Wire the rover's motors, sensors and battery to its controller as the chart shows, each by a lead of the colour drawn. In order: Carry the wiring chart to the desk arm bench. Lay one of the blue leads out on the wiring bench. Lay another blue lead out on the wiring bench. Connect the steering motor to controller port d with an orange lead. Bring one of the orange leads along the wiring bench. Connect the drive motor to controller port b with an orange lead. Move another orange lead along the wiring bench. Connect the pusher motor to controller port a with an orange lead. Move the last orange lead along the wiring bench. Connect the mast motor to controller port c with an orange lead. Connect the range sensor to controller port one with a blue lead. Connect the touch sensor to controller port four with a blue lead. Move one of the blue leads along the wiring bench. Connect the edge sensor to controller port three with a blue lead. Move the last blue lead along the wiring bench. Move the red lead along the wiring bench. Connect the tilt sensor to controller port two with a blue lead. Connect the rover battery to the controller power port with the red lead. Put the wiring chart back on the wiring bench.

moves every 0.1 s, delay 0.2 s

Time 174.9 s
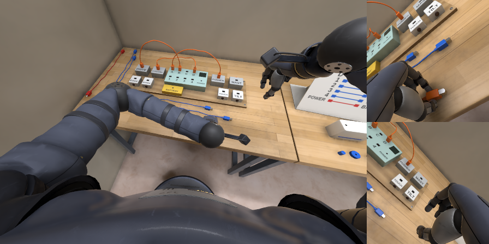C559 R570577327508600499508500600017t515525625i515570625m506543574r490540566l478539560e634553270 L532631314500600500479500402007t515468624i516437625m507455563r490457556l478458551e452579321

Lt500503500i499498500m500501506r500501504l500501503
Lm500500506r500502507l501503504
Lm500500504l501501505
Lt500501500r500500504
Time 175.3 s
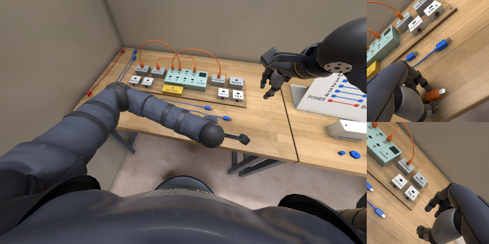C559 R570577327508600499508500600017t515525625i515570625m506543574r490540566l478539560e634553270 L532631314500600500479500402012t515472624i515434625m507456567r490458559l478459553e452579321

Lm499500502r500500502l500500503
Lm499500502r500500502
Lm500500502l500500502
Lm500500502r500501501
R494505503500501497500 L499494501t500503500i500498500m500500502r500501501
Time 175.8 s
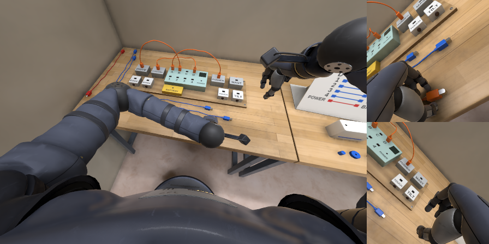C559 R570577327508600499508500600017t515525625i515570625m506543574r490540566l478539560e634553270 L532631314500600500479500402013t515473624i515433625m506456571r490459565l478461559e452579321

R483514509499502493500 L497485501500500501500m500500502
R475523510498503488500e474502544 L488478503501500502500i500498500m500500502
R473530504497503485500e469497545 L476474506501501504500
R480528496498503485500e473491535 L466475507502502505500
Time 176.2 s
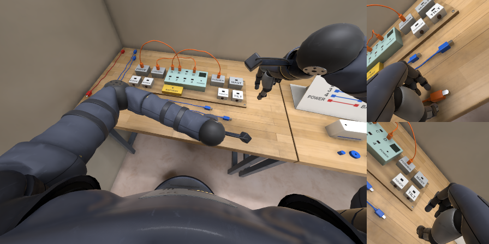C559 R565581329515599498510501600017t515525625i515570625m506543574r490540566l478539560e630554277 L530626315499600500479500402016t515475624i515431625m506456573r490460566l478461560e451577322

R491524490499503487500e480490523 L458479509502502506500
R501519487499503490500e490489512 L453485511502502507500
R507517487498502492500e495491504 L451489514502502507500
R508514487499501493500e498491502 L452490517502502506500
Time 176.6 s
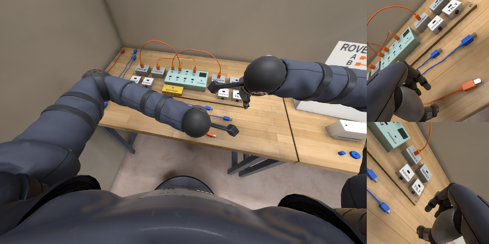C559 R560592327535593494515501599017t515525625i515569625m506543574r490540566l478539560e620550292 L515616318492600503477501403017t515476624i515431625m506456574r490460566l478461560e440569324

R508514484499501494500e498491501 L453493519502502507500
R502513483499502494500e491492508 L454493523502502508500
R494514483498502493500e480491518 L456494526503503509500
R483515486498501493500e464482528 L457494528504503511500
